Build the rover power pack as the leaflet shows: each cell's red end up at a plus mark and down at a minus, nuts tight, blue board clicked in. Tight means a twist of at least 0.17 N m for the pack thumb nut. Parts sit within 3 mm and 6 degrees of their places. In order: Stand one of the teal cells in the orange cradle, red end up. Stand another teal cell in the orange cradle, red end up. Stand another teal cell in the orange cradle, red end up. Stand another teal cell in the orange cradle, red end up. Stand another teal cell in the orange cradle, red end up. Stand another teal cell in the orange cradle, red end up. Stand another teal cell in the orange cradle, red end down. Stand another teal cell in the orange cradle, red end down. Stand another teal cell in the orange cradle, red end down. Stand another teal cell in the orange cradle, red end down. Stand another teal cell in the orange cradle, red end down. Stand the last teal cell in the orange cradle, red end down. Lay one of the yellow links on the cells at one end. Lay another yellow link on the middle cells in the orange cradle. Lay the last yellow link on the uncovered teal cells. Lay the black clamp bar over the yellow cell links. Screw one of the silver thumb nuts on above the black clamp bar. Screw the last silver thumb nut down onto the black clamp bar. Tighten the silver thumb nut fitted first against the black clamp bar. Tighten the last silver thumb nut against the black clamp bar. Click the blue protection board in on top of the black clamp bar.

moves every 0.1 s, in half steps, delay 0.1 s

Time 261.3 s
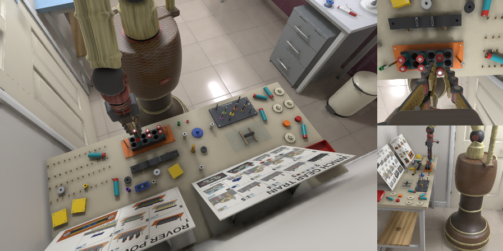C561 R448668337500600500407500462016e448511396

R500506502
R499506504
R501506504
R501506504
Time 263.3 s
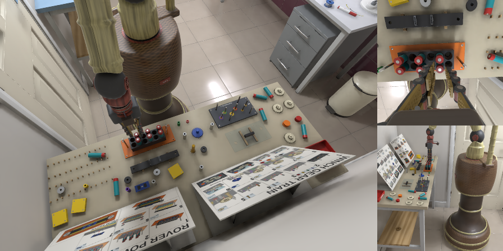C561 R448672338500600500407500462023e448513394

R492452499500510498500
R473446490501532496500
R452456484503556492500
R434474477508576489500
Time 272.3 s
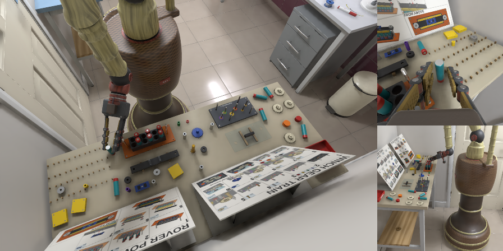C561 R423682327485558420402500518031e433538383

R501478496560500490500
R501478494562500490500
R501480494558500489500
R499484494554502491500
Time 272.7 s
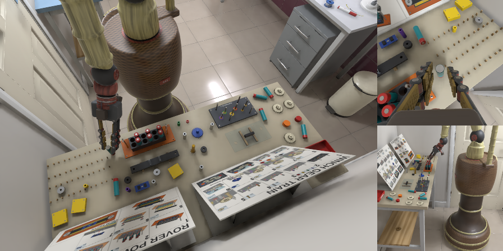C561 R423679326491586450402500517031e435519391

R501488496550502490500
R501490494548500490500e497498477
R497490494547500492500e494512467
R493492495543500494500e493524461
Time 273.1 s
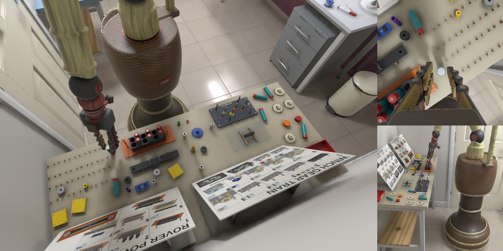C561 R423678325496597478402500518031e435517390

R499494496537500493500
R500498500523502495500
hold
R500496502500500500500
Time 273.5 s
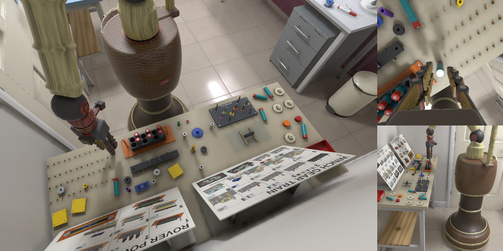C561 R423677324500600500402500518031e434521383

hold
hold
R502498502
R503496504500500500469
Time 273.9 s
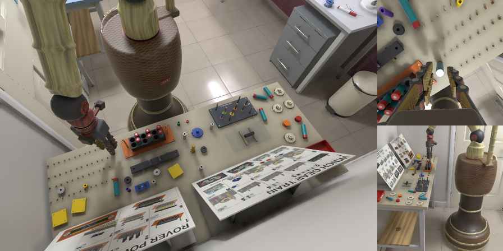C561 R423677324500600500402500518031e434521383

R503494506
hold
hold
hold
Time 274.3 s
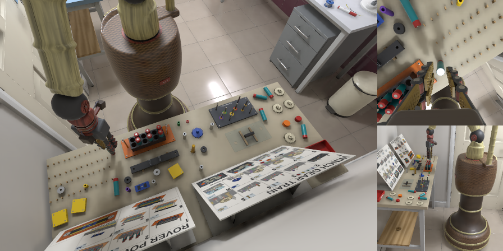C561 R423677324500600500402500518021e434520384

hold
hold
hold
R500494502
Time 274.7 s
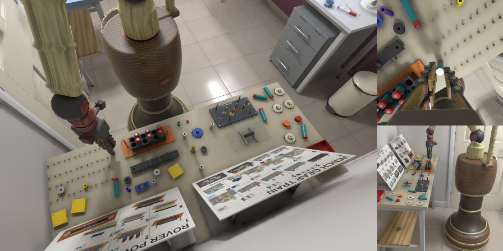C561 R423677324500600500402500518017e434520383

R500472502
R500444502
R501408504500496500500
R503388506500492500500
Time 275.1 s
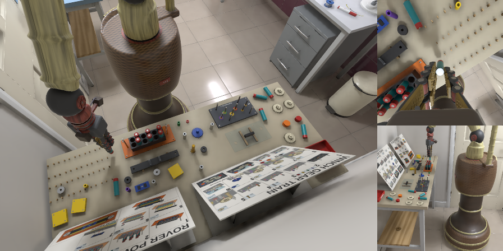C561 R423669324500600500402500518017e435517387

R517396508500488500500
R539422513502484500500
R571458525502476500500
R599480533502468500500
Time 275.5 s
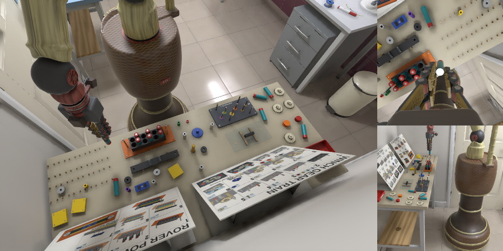C561 R428651326500600499400500508017e438507399

R618492542500460500500
R625496545500456498500
R619502544500458498500
R604510538502464498500
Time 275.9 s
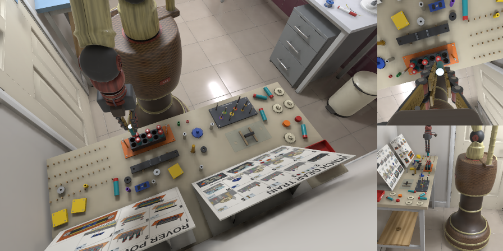C561 R453650334499600499402499479017e448503405

R575536526502472498500
R546560516501482496500
R519572509501492496500
R504564503
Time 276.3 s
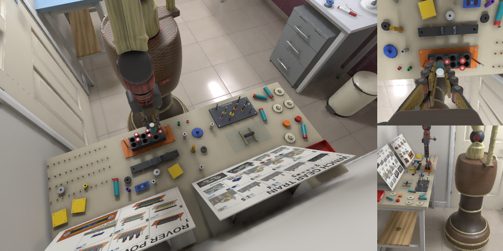C561 R467659338499600500407499463017e456506403

R498540502
R498514502498500500500
R499498504
hold
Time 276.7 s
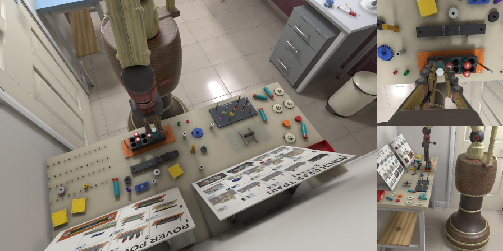C561 R467666339500600500407500462017e457510397

hold
R502500502
R501502504
R499504506
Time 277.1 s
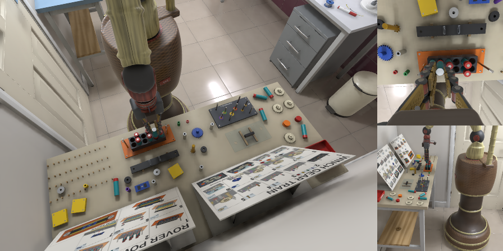C561 R467667339500600500407500462017e457510397

R499504504
R500506502
R500506502
R499508504
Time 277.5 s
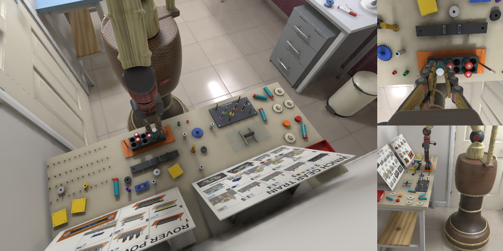C561 R467669339499600500407499462017e457511396

R499506504
R500506502
R502506502
R502506502
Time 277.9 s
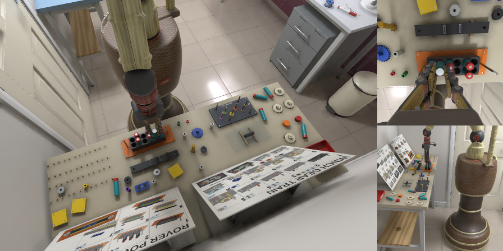C561 R467671339499600500407499462017e458512395

R502506502500500500510
R499502504500500498506
hold
hold
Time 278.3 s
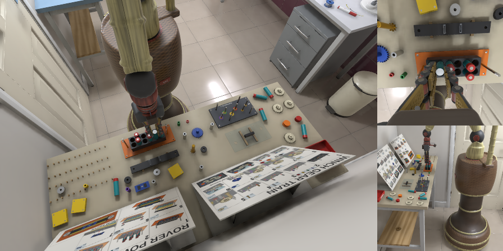C561 R467672339500600500407500462017e458513394

R502498502
hold
hold
R500496502
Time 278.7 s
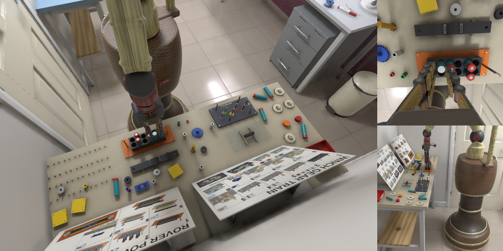C561 R467672339500600500407500462023e458513394

hold
hold
hold
R495478495
R484464480500502502503
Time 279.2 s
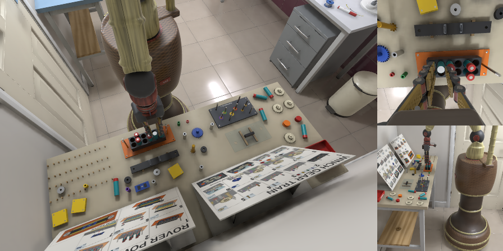C561 R467672339500600500407500462023e458513394

R463464447504508503500
R442480418509512505503
R425490391513512506500
R419496380517510506500
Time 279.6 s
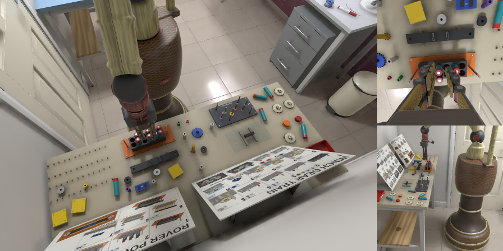C561 R458666326498600504405499468026e452516387

R415496380517510506500
R416498384517508506500
R425502393513506506500
R435512409511506506500
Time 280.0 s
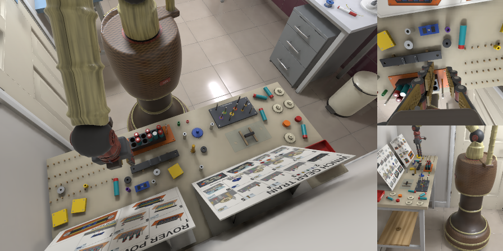C561 R441666301496598519404501474026e445533368

R457528440
R480538471502500502500
R497526496
hold
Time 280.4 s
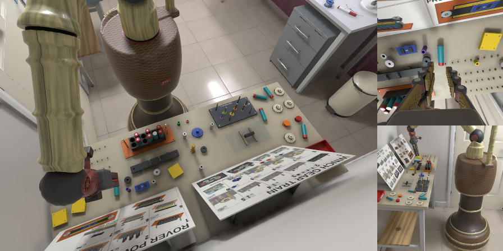C561 R433672290495597524403501476026e442544361

R502496502498500502500
hold
hold
hold
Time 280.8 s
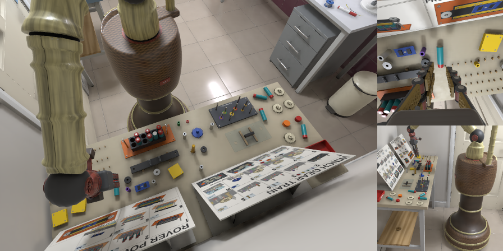C561 R433673290494597523403500476026e442545360

hold
R499528504
R499560506
R499578506
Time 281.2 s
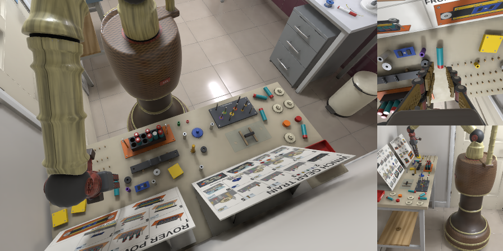C561 R433675289494597523403499476026e442546359

R500564502
R500536502
hold
hold
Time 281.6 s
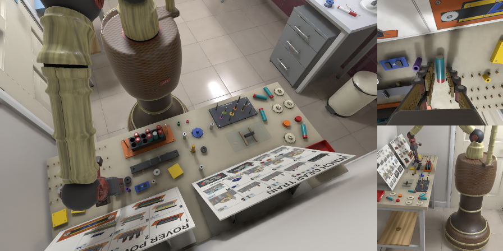C561 R433689289494597524403500476026e442554356

R501496504500500500474
hold
hold
R500496502
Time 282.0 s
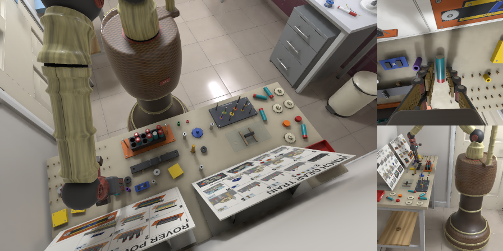C561 R433689290494597524403500476026e442554356

hold
hold
hold
hold
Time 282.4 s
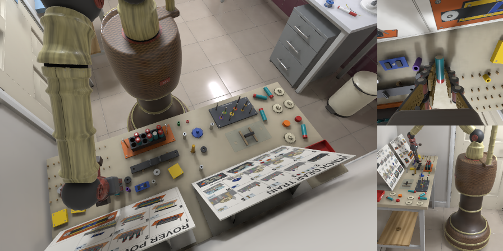C561 R433689290494597524403500476018e442554356

hold
hold
R500472502
R501444504496500499500
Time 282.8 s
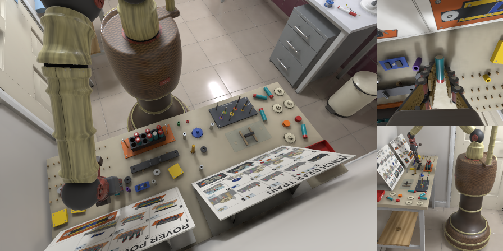C561 R433689290494597524403500476017e442553356

R499414506484504496500
R498402516472506494500
R494412528458510495500
R493432539450512495500
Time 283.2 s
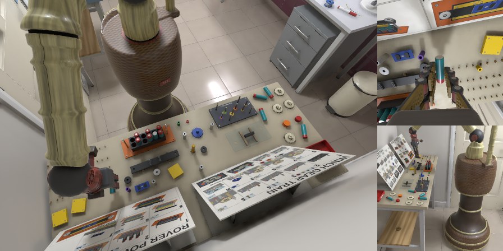C561 R433672291497600509402499478017e441532370

R489456553446514497500
R485472565439516500500
R484488573435516502500
R484494573433516501500
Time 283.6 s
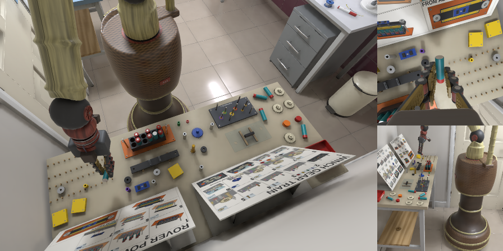C561 R430664300497597474401494489017e440518387

R485498571435516502500
R485502569436516500500
R480506560439516500500
R481512538445512501500
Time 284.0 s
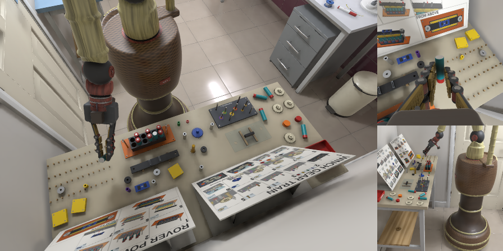C561 R426664316490570430401492507017e438518399

R485522524450510499500
R487540524450508499500
R491552535452508500500
R498558544458506499500
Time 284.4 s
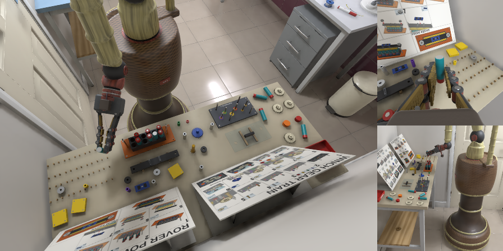C561 R423668321485545412401496515017e435533390

R505558539470502500500
R505564523484500500500
R503554508
R502530502
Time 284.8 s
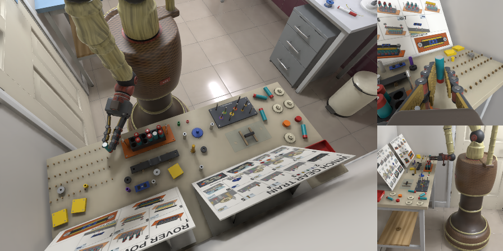C561 R423681328483524405402500518017e433560379

R502508502500500500500
hold
Re507494537
R500496502
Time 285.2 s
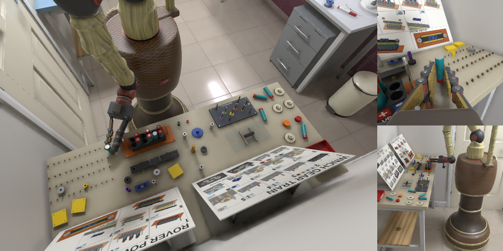C561 R423685328483524404402500518017e432565378

hold
hold
R500498502
R500502502
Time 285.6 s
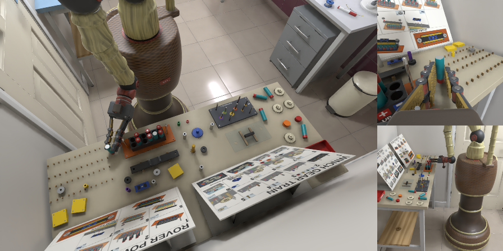C561 R423685328483524404402500518017e433565380

R500506502
R500506502
R502506502
R502506502
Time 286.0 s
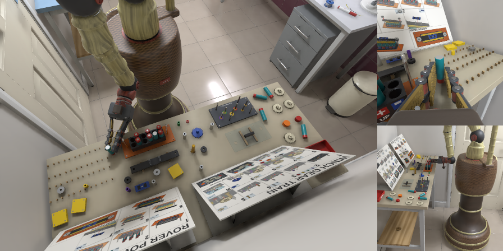C561 R423686328483524404402500518017e433567380

R500496502
R500496502
hold
hold
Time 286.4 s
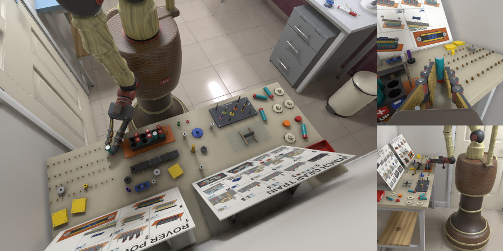C561 R423686328483524404402500518017e433566380

hold
hold
R502496502500500500514
hold
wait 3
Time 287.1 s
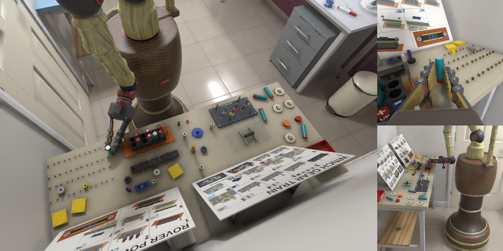C561 R423686328483524404402500518020e433566380

hold
R500494502506500499500
R500490502519500496500
R500482500531500494500
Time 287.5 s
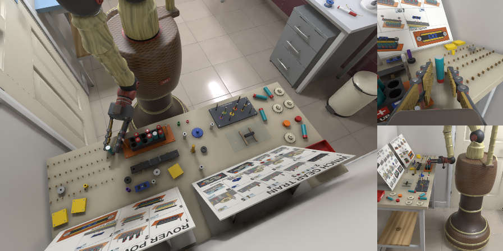C561 R423686328483527405402500518031e433562381

R500478500543500492500
R502476500552500491500
R500476498558500489500
R501476496562500490500
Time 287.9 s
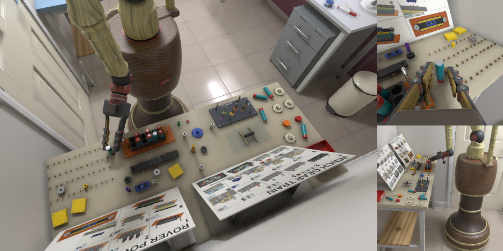C561 R423683327485556418402500518031e435536389

R499478496564500488500
R501478496566500488500
R499480496566500488500
R499482494562500488500
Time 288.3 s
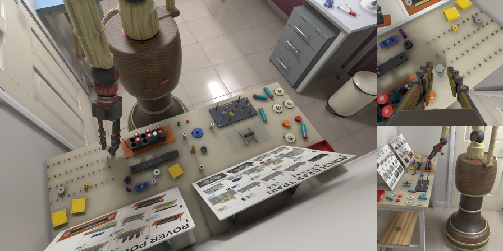C561 R423680326490584446402500518031e436522395

R499488492558502489500
R499490492552502491500
R497492496545500492500
R498494498533500492500
